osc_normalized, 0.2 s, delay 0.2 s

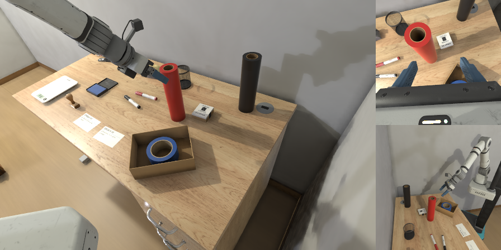R 340 594 1012, 49 35 -80, 59 -81 1, 85. Camera 404 -9 1369, 2 70 -71, 98 -14 -11

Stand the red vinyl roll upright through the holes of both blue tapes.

[0.074, 0.171, 0.007, 0.000, 0.000, 0.000, -0.54]
